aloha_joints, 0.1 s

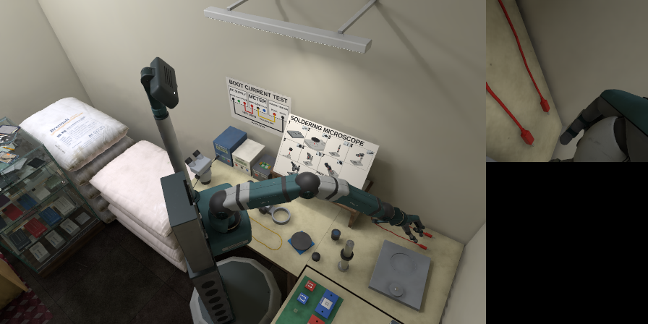R joints 22 65 60 1 -56, 798 -317 908, 23 -63 -74, 94 34 0, 12, tips 15 28 125, 15 66 126, 6 43 74. Torso joints 657. Base. Camera -25 -762 2156, 17 67 -72, 94 -33 -9
[0.381, 1.140, 1.052, 0.015, -0.985, 0.13, 0.015, 0.028, 0.125, 0.015, 0.066, 0.126, 0.006, 0.043, 0.074, 0.657, 0.000, 0.000, 0.000]

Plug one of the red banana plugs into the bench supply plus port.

[0.382, 1.200, 0.968, 0.025, -0.998, 0.12, 0.015, 0.028, 0.125, 0.015, 0.066, 0.126, 0.006, 0.043, 0.075, 0.657, 0.000, 0.000, 0.000]
